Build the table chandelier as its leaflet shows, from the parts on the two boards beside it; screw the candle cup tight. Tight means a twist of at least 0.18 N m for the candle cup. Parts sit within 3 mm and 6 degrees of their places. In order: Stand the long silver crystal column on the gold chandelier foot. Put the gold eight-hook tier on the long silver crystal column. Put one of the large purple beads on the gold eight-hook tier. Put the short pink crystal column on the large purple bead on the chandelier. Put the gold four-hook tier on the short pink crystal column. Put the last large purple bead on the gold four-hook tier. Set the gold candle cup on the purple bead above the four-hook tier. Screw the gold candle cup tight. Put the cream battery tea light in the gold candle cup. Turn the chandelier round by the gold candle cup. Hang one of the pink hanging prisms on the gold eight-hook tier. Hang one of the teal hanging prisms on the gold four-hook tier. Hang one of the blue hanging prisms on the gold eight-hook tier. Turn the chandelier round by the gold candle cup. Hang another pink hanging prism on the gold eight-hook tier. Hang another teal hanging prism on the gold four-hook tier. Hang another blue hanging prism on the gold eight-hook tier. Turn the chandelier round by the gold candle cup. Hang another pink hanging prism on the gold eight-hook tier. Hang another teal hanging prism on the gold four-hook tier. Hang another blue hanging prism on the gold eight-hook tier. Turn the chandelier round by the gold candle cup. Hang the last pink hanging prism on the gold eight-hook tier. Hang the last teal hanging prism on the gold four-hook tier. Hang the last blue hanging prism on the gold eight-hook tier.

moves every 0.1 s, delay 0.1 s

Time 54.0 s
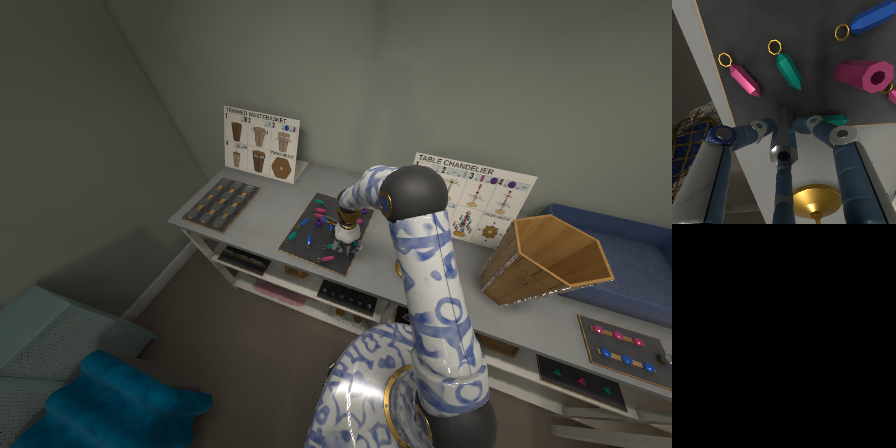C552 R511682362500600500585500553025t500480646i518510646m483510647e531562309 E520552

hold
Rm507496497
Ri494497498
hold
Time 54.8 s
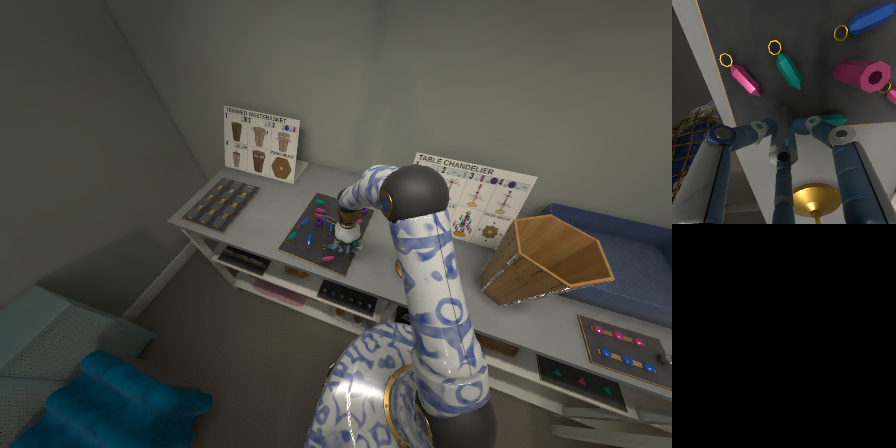C552 R511681362500600500585500553022t500481645i517509646m484509646e531561308 E520552

R512463497500506500500
R523455494500513500500
R533452491500518500500
R537451490500521500500
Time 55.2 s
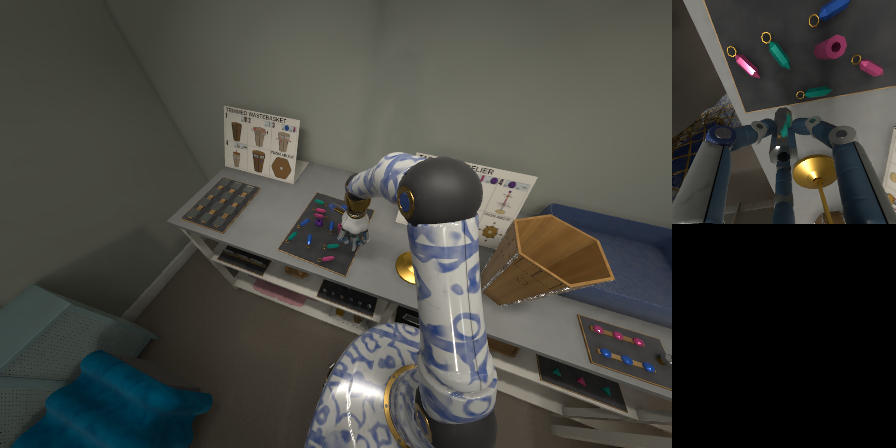C552 R519664360500600501591500541022t500481645i517509646m484509646e535552300 E520552

R538451490499521500500
R538451490499521500500
R539450491499522500500i493496497m508497497
R539450490499522500500
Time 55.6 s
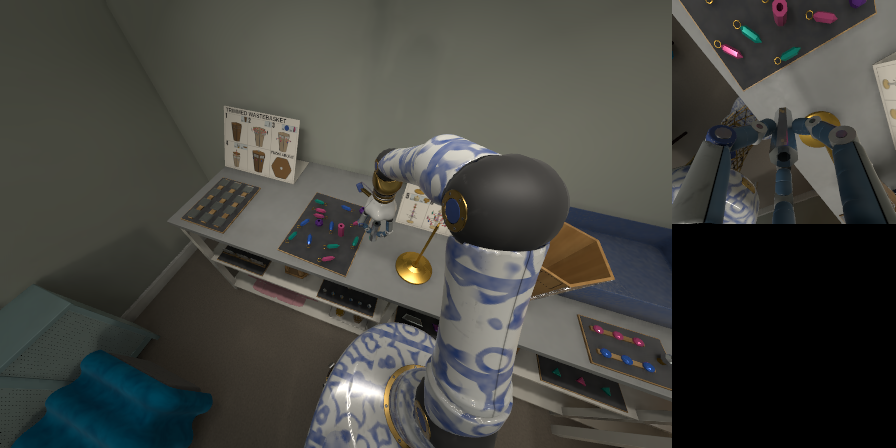C552 R535643356499600501599500510022t500481645i517509646m484509646e542542286 E520552

R538451490499521500500
R538452490499521500500
R541453490499521499500
R546460489499520499500
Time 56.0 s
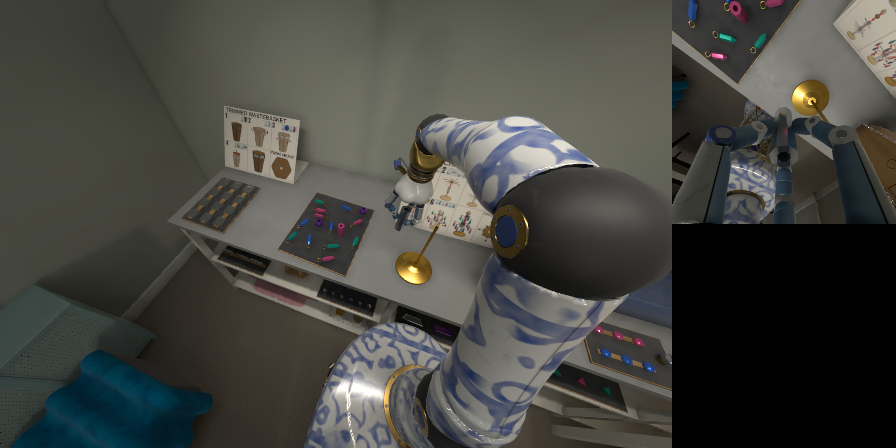C552 R552621352499600501598501478022t500481645i517509646m484509646e547536275 E520552

R550469488499518500500
R547482488499514500500
R539492490499509499500
R525498494499505499500
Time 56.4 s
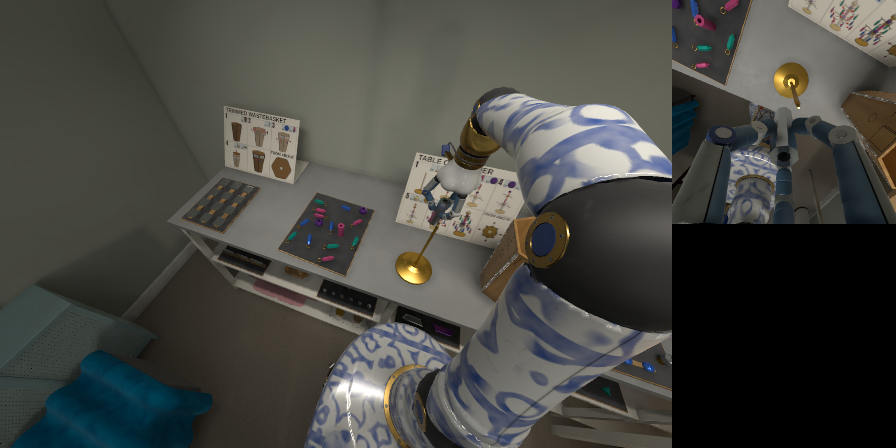C552 R572610347499600501590501456022t500481645i517509646m484509646e550534269 E520552

R513500497t500502499i495499498m504498498
R505500498
hold
R500499500i495498498m505498498
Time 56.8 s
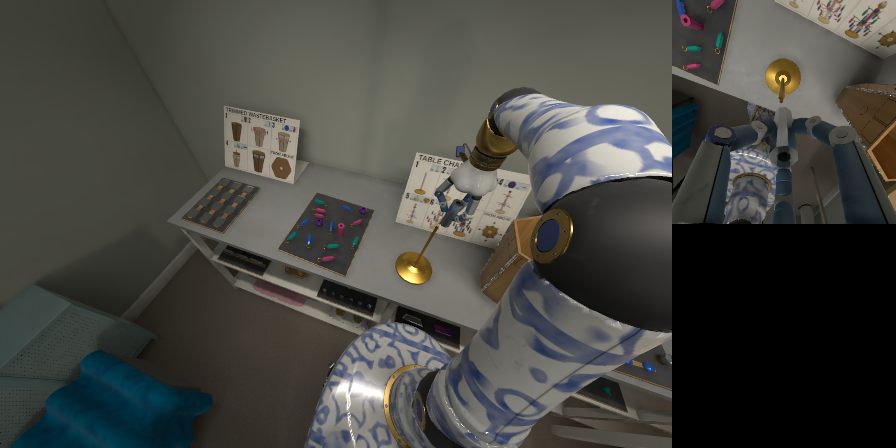C552 R577610345500600500589500454022t500481646i517510646m484509646e552534270 E520552

hold
hold
R500500500500501500500
hold
hold
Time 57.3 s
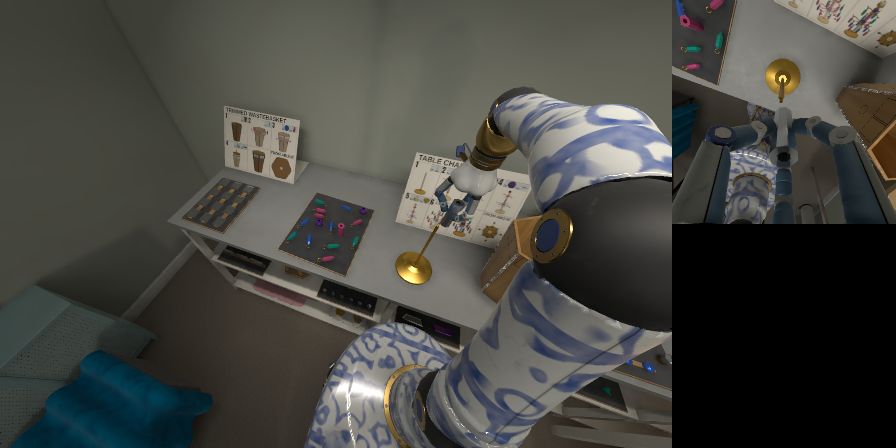C552 R577610346500600500588500453022t500481645i517510646m484509646e552534270 E520552

R499501502
R498502505
R497504509499500499500i496498498m504498498
R497506511t500501500
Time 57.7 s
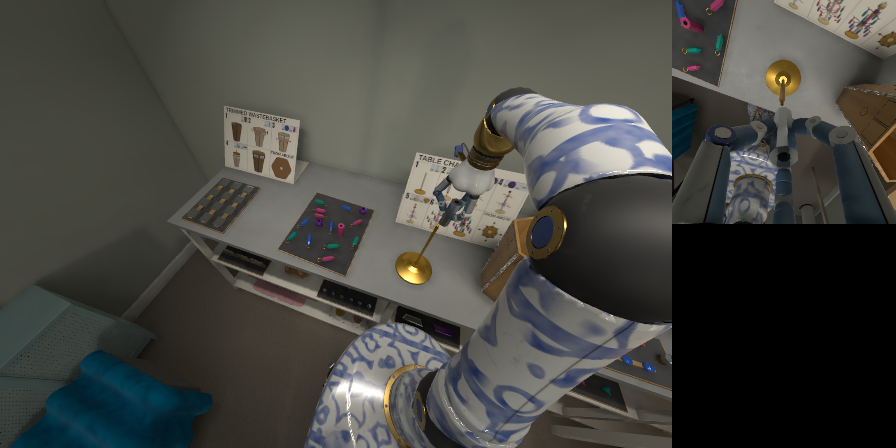C552 R576611347500600500588500453022t500481645i517510646m484509646e552535271 E520552

R498508508499500499500
R499510503i496498499m504499499
R500512500i497499499
R500512499t500502499
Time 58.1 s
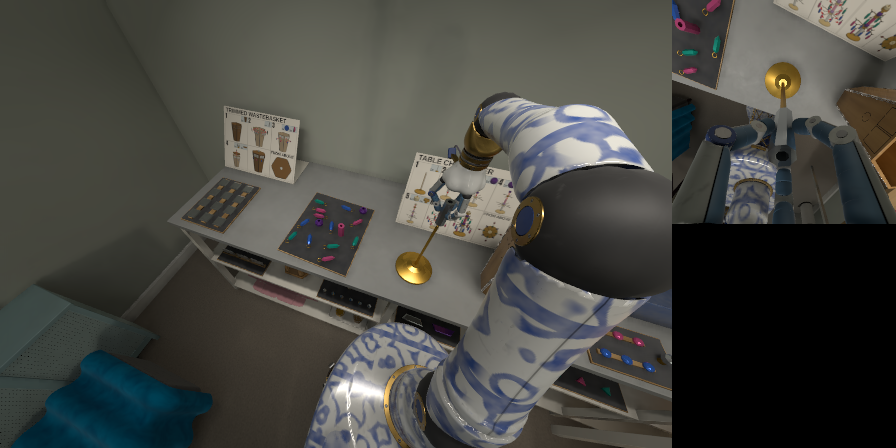C552 R576615350501600498588498453023t500480646i517509646m484509646e551536275 E520552

R500513500
R500515500
R500517500
R500520500499500501500
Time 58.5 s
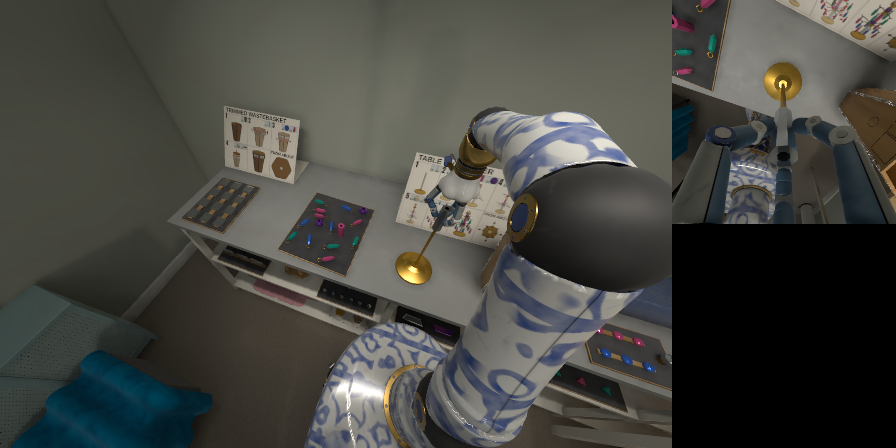C552 R576621350501600498588498453023t500480646i517510646m484510646e551537276 E520552

R500522501495500504500
R501524502490500507500
R502524502486499509500
R502524502484499510500m504498498
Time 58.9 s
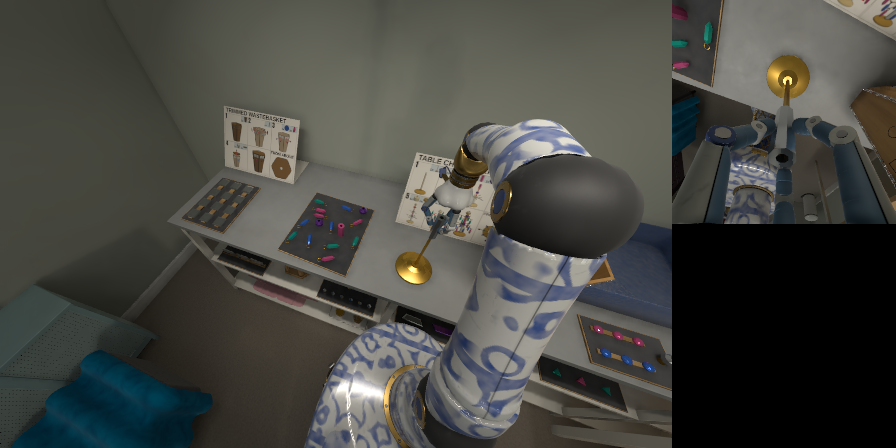C552 R576631350494599487588499453023t500480646i517510646m483510647e553540284 E520552

R501525502484500511500
R501526502484501511500
R502526502484500511500i497498499m505497497
R501527502486500510500t500503499m506496497
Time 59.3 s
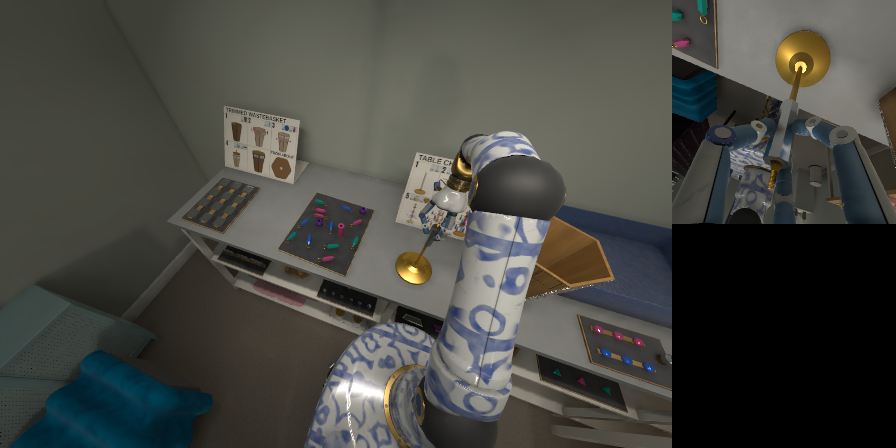C552 R576642350479591464588502453023t500480646i516510645m483511647e559553302 E520552

R500532501491500507500t500502500
R499536500495500503500i498499500m506496497
R499537500
R499538500t500503499i497498500m508495496
